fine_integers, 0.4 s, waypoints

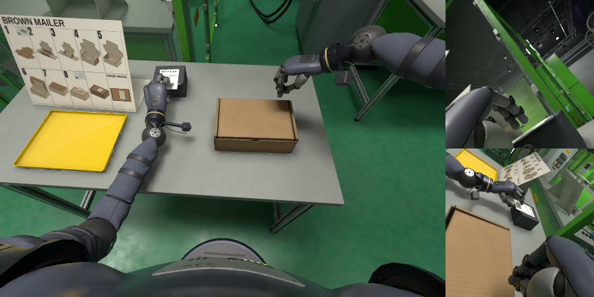R 586 -146 965, 6 16 -99, 36 92 17, 0, tips 13 50 121, 21 49 125, 3 49 124, -12 51 122, -28 53 110. L 686 249 878, 89 8 -45, -45 -4 -89, 28, tips 15 -26 124, 24 -68 126, 6 -68 125, -10 -40 66, -21 -40 60. Camera 119 4 1386, 52 3 -85, 6 -100 0
58628,-14592,96494,5723,30469,2617,0,1326,5003,12057,2144,4941,12512,321,4932,12422,-1237,5064,12151,-2806,5339,10953,68598,24935,87794,-16034,14586,-9001,2754,1501,-2566,12445,2359,-6816,12563,586,-6824,12523,-989,-4026,6649,-2093,-3951,5983

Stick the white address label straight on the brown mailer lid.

58664,-14615,96549,5766,30425,2628,0,2033,7897,10158,1861,2824,11395,481,3937,11912,-1235,5139,12150,-2753,5423,10953,68798,24944,87794,-16077,14603,-8955,2244,1501,-3065,12446,2359,-6316,12563,586,-6424,12523,-996,-4028,6655,-2138,-3955,5938
